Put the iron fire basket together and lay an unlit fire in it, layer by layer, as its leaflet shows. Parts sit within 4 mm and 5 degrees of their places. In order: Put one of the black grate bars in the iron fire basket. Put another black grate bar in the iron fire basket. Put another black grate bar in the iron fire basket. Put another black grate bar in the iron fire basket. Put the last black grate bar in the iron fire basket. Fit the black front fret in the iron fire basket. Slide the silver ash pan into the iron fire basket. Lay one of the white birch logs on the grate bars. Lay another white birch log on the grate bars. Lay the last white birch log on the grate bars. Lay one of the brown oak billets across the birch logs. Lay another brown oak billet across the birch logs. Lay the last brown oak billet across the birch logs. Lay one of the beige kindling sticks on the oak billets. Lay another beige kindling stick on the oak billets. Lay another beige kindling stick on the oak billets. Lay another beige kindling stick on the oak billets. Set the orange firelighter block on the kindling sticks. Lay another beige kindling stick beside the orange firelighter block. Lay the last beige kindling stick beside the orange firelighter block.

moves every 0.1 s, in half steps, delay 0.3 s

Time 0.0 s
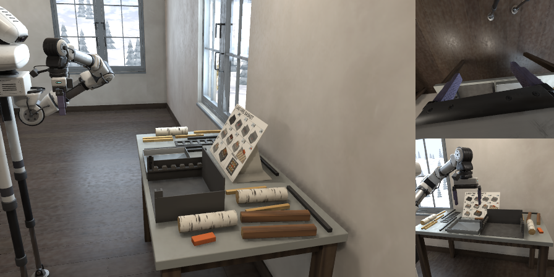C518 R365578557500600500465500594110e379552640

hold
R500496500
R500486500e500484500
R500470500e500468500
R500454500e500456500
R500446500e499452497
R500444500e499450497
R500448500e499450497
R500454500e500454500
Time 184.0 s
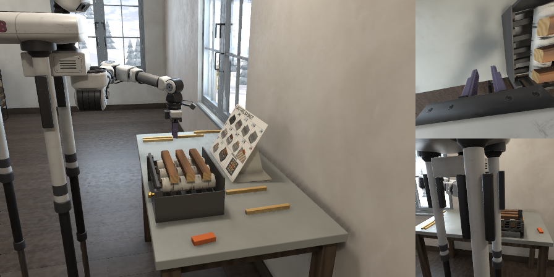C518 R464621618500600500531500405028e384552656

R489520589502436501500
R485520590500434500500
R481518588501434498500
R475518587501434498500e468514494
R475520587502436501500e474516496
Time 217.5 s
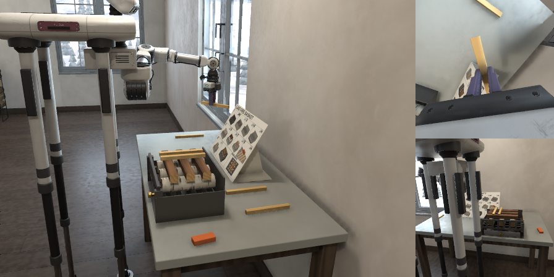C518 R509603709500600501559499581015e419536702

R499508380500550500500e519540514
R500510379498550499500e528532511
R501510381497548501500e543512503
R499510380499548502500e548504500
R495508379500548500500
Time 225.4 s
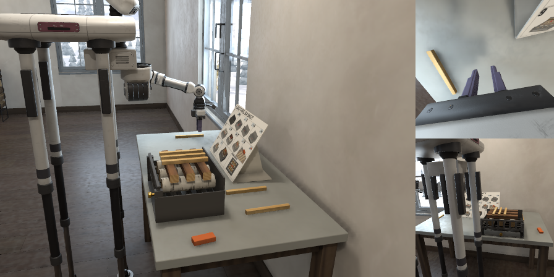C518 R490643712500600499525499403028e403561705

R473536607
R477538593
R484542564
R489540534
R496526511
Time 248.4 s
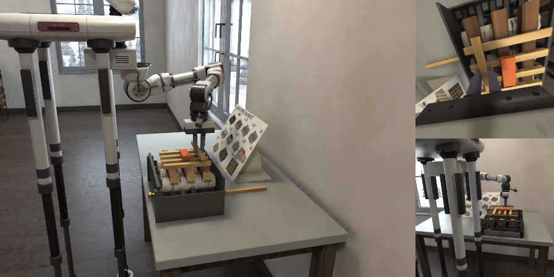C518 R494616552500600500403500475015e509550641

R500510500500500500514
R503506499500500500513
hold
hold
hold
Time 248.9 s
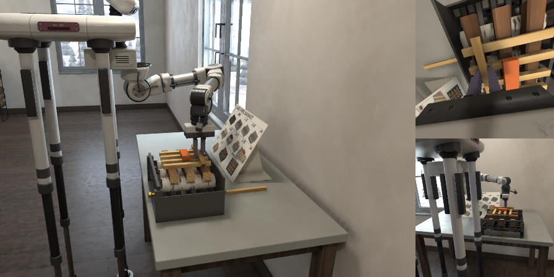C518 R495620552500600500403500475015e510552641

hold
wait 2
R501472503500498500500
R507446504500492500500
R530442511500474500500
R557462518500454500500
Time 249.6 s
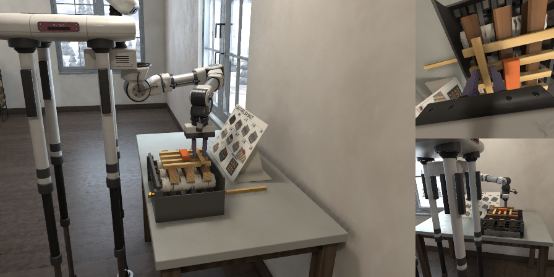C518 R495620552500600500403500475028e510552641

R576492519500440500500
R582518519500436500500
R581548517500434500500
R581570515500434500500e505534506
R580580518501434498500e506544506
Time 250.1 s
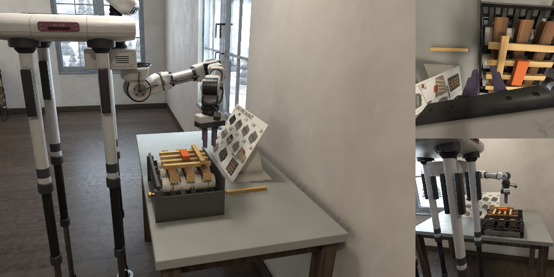C518 R506611556500600500417500445028e507547646

R581578523501434498500e505542506
R580578525501434498500
R580580525500434500500
R580578520500434500500
R576576517501436498500
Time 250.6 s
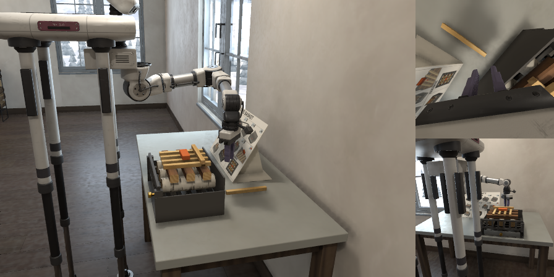C518 R527628561500600500461500408028e508554648

R568578517501442498500
R557580518501450498500
R540568512499466497500
R522552505499482497500
R507528498
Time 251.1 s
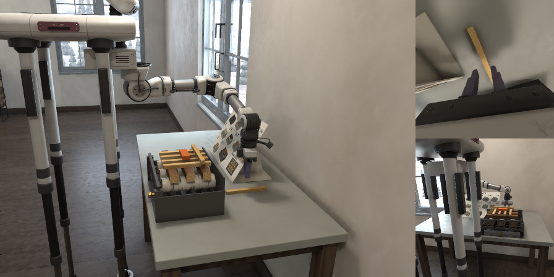C518 R545648566499600501514501401028e509565646

hold
hold
hold
hold
R502516501
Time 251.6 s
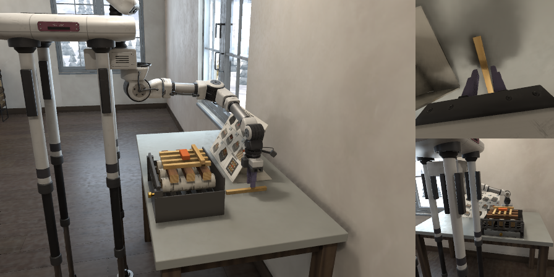C518 R549657567500600500526500403028e510572644

R502532501
R502536501
R501526498
R500516500
hold
hold
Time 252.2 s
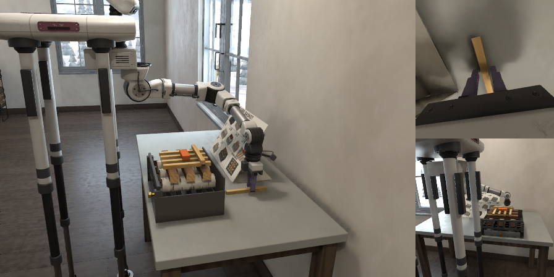C518 R550662567500600500526500403028e510574643

R500498500500500500479
hold
hold
hold
hold
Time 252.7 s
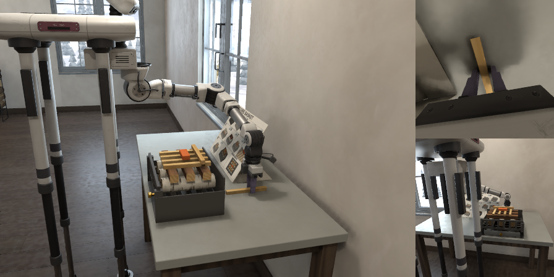C518 R550664567500600500526500403028e510575643

hold
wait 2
R498474499500502500500
R494446498500504500500
R486418498500508500500
R476406497501512503500
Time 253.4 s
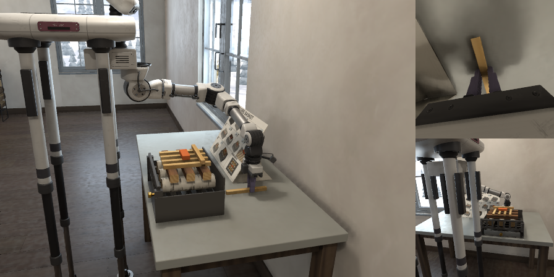C518 R550663567500600500526500403015e510575643

R468396494501516503500
R466390489500518500500
R464386487500520500500
R464386489500522500500
R459390490501526503500
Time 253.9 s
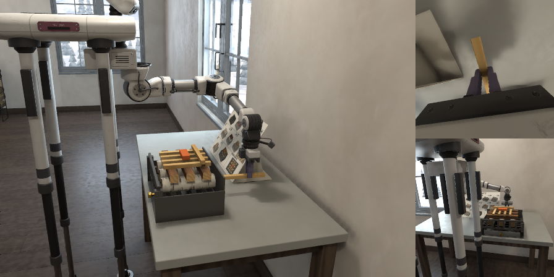C518 R545644566500600500518500402015e509564646

R449398488501530503500
R429418480499540502500e492466504
R409440476500550500500
R395464474500556500500
R389478472500560500500
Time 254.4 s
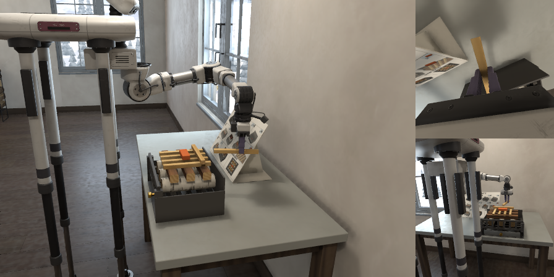C518 R535616563500600500497500400015e507549648

R387488471501562503500
R388492470501562503500
R390500470499562502500
R390504468499562502500
R392508471500562500500e517512446
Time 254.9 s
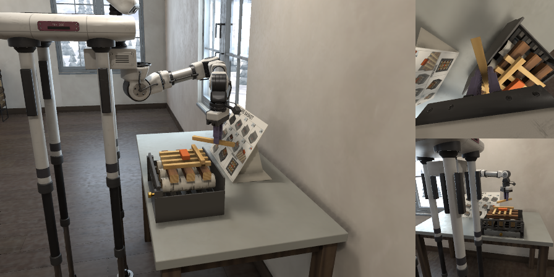C518 R510606557501600500450501413015e506544647

R391512473500560500500
R394522476499556502500
R405530477499550502500
R434534484499534502500
R465534491500518500500
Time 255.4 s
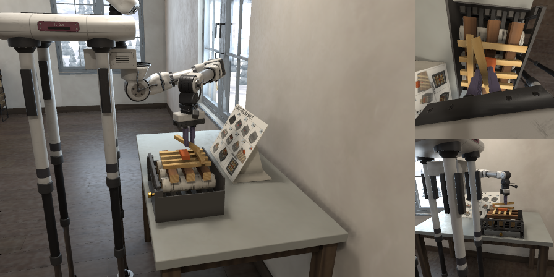C518 R482608549501600500413501451015e510545635

R489522496
hold
hold
hold
hold
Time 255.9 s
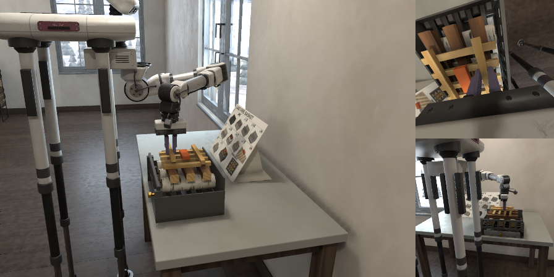C518 R468615545501600500403501475015e512548623

R502508501
R502516501
R502520501
R500516500
R500512500
R498508499500500500514
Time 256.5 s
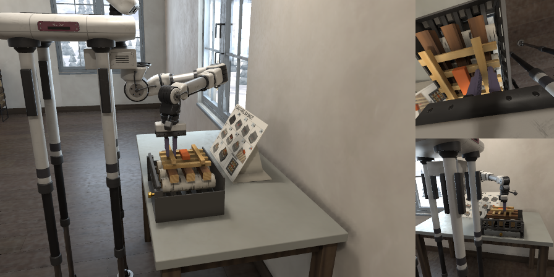C518 R468617545501600500403501475015e512549623

R498504499500500500513
hold
hold
hold
hold
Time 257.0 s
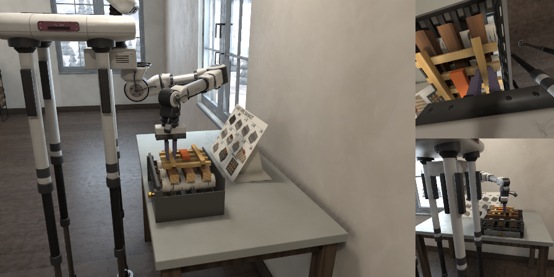C518 R468619545501600500403501475015e512550623

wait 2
R499472502
R497442501
R488412498
R474402496
R447408488
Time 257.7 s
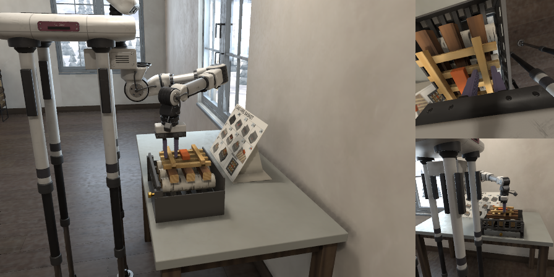C518 R468616545501600500403501475028e512550623

R422424480501500503540
R406440473501500503540e484458417
R403452474500500500540e481464412
R420466480500500500540e485486420
R445478487500500500540e494510437
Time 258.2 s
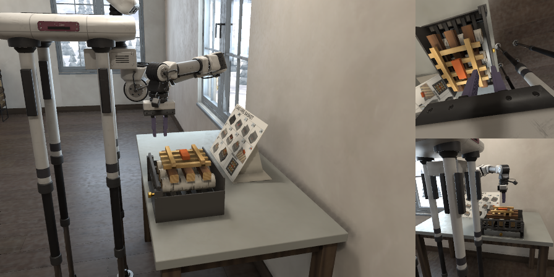C518 R456595543500600500403500475028e509537618

R473490494499500502540e500520465
R490496497499500502540
R500500500500500500540
R502502501500500500527
hold
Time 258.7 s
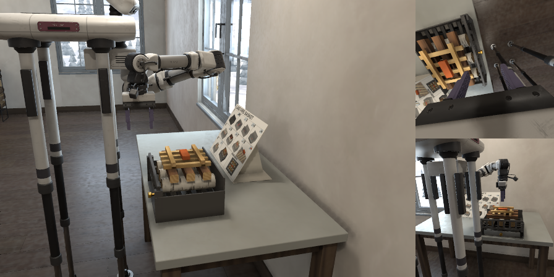C518 R441588539500600500403500475076e507535600

hold
R500500500
hold
hold
hold
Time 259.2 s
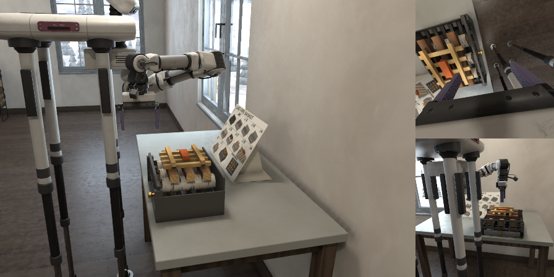C518 R441588539500600500403500475110e507535600

hold
hold
hold
hold
hold
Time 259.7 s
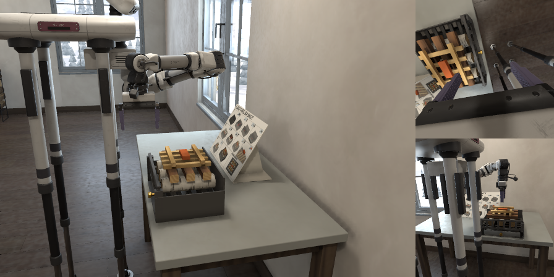C518 R441588539500600500403500475110e507535600

done
